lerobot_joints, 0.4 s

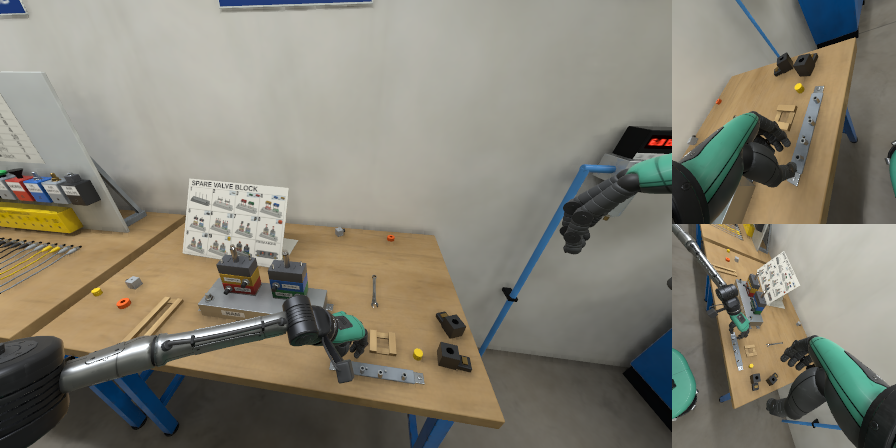R joints 96 113 -50 132 122 -84 -2, 269 -331 445, -1 0 -100, 87 50 -1, 62, tips 15 8 124, 21 85 125, 4 85 125, -13 85 122, -28 88 109. L joints 66 26 -91 100 51 -47 21, 414 -78 59, -1 1 -100, -50 87 1, 24, tips 15 -27 125, 21 -66 125, 4 -66 125, -12 -67 122, -27 -69 109. Torso joints 321. Base. Camera 114 -11 601, 85 -10 -52, -11 -99 1
{"right_j1.pos": 95.7, "right_j2.pos": 112.6, "right_j3.pos": -49.9, "right_j4.pos": 131.7, "right_j5.pos": 122.4, "right_j6.pos": -84.5, "right_j7.pos": -2.1, "right_grip.pos": 64, "right_thumb_x.pos": 14.8, "right_thumb_y.pos": 8.3, "right_thumb_z.pos": 124.5, "right_index_x.pos": 21.4, "right_index_y.pos": 85.0, "right_index_z.pos": 125.4, "right_middle_x.pos": 4.0, "right_middle_y.pos": 85.1, "right_middle_z.pos": 125.2, "right_ring_x.pos": -12.5, "right_ring_y.pos": 85.4, "right_ring_z.pos": 121.7, "right_little_x.pos": -27.9, "right_little_y.pos": 87.7, "right_little_z.pos": 109.4, "left_j1.pos": 65.7, "left_j2.pos": 26.3, "left_j3.pos": -91.0, "left_j4.pos": 99.5, "left_j5.pos": 51.2, "left_j6.pos": -46.6, "left_j7.pos": 21.0, "left_grip.pos": 25, "left_thumb_x.pos": 14.9, "left_thumb_y.pos": -26.8, "left_thumb_z.pos": 124.6, "left_index_x.pos": 20.9, "left_index_y.pos": -65.9, "left_index_z.pos": 125.3, "left_middle_x.pos": 4.4, "left_middle_y.pos": -66.4, "left_middle_z.pos": 124.9, "left_ring_x.pos": -12.3, "left_ring_y.pos": -67.3, "left_ring_z.pos": 121.6, "left_little_x.pos": -27.2, "left_little_y.pos": -69.3, "left_little_z.pos": 109.4, "t1.pos": 321.1, "forward.pos": 0.0, "left.pos": 0.0, "turn_left.pos": 0.0}

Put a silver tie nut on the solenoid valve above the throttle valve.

{"right_j1.pos": 95.7, "right_j2.pos": 112.6, "right_j3.pos": -49.9, "right_j4.pos": 131.7, "right_j5.pos": 122.4, "right_j6.pos": -84.5, "right_j7.pos": -2.1, "right_grip.pos": 65, "right_thumb_x.pos": 14.7, "right_thumb_y.pos": 8.4, "right_thumb_z.pos": 124.5, "right_index_x.pos": 21.4, "right_index_y.pos": 85.3, "right_index_z.pos": 125.4, "right_middle_x.pos": 4.0, "right_middle_y.pos": 85.3, "right_middle_z.pos": 125.2, "right_ring_x.pos": -12.5, "right_ring_y.pos": 85.6, "right_ring_z.pos": 121.7, "right_little_x.pos": -27.9, "right_little_y.pos": 87.7, "right_little_z.pos": 109.4, "left_j1.pos": 64.3, "left_j2.pos": 25.9, "left_j3.pos": -91.5, "left_j4.pos": 98.1, "left_j5.pos": 50.0, "left_j6.pos": -44.8, "left_j7.pos": 20.4, "left_grip.pos": 25, "left_thumb_x.pos": 15.0, "left_thumb_y.pos": -26.9, "left_thumb_z.pos": 124.7, "left_index_x.pos": 20.9, "left_index_y.pos": -65.8, "left_index_z.pos": 125.4, "left_middle_x.pos": 4.4, "left_middle_y.pos": -66.5, "left_middle_z.pos": 124.8, "left_ring_x.pos": -12.3, "left_ring_y.pos": -67.1, "left_ring_z.pos": 121.6, "left_little_x.pos": -27.2, "left_little_y.pos": -69.1, "left_little_z.pos": 109.4, "t1.pos": 321.1, "forward.pos": -0.2, "left.pos": -0.1, "turn_left.pos": 0.0}
